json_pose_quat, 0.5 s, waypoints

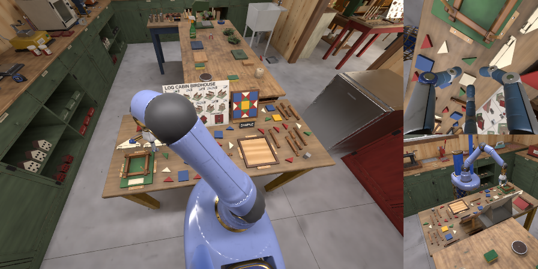R 411 325 144, -1 1 -100, 100 0 -1, 39, tips 0 -28 146, 23 14 146, -24 14 147. Base. Head -8 55. Camera 11 141 768, 57 -8 -82, -14 -99 0
{"arm": {"position": [0.411, 0.325, 0.144], "rotation": [0.007, -0.708, -0.706, 0.002], "gripper": 0.039, "thumb": [0.000, -0.028, 0.146], "index": [0.023, 0.014, 0.146], "middle": [-0.024, 0.014, 0.147]}, "base": [0.000, 0.000, 0.000], "head": [-0.140, 0.961]}

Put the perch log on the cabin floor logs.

{"arm": {"position": [0.390, 0.126, 0.105], "rotation": [0.000, -0.705, -0.709, 0.002], "thumb": [0.000, -0.029, 0.147], "index": [0.024, 0.014, 0.146], "middle": [-0.023, 0.014, 0.146]}, "head": [-0.141, 0.960]}
